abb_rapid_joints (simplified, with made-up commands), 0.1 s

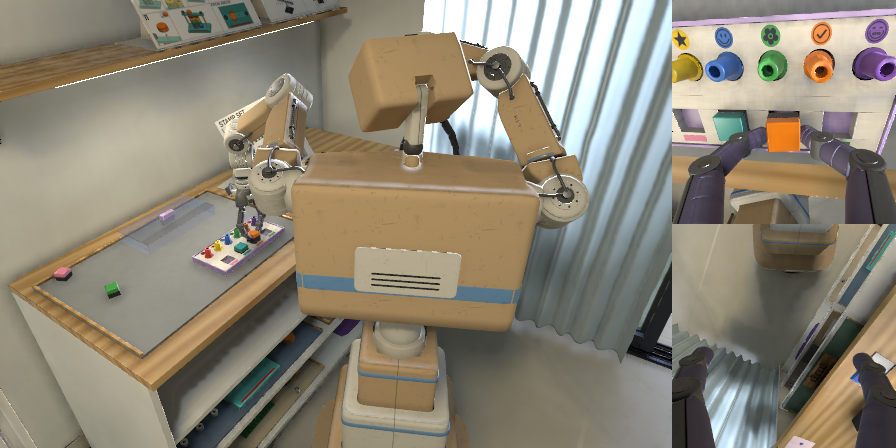R joints 139 -15 -120 57 -85 60 61, 407 -51 1081, 0 0 -100, 0 100 0, 126, tips 0 -74 146, 0 74 147. L joints 116 0 127 103 51 25 -34, 321 451 831, -16 -6 -99, 90 -41 -12, 24, tips 0 20 145, 0 -21 146. Torso joints 433. Base. Camera -800 24 1600, 83 13 -54, 14 -99 -2
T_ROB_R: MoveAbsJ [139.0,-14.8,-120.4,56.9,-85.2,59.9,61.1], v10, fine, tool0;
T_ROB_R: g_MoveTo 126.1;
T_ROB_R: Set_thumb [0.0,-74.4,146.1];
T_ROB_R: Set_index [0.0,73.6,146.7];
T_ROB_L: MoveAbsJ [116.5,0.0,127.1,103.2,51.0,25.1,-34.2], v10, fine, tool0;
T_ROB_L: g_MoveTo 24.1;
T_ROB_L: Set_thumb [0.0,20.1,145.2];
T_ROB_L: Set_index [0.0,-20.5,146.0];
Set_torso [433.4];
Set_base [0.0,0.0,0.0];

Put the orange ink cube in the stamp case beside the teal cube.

T_ROB_R: MoveAbsJ [139.0,-14.9,-120.4,56.8,-85.2,59.9,61.1], v10, fine, tool0;
T_ROB_L: MoveAbsJ [116.8,-0.6,126.7,105.1,50.6,22.3,-35.4], v80, fine, tool0;
T_ROB_L: g_MoveTo 9.3;
T_ROB_L: Set_thumb [0.0,5.5,139.1];
T_ROB_L: Set_index [0.0,2.2,136.7];
Set_base [-0.2,0.1,0.0];
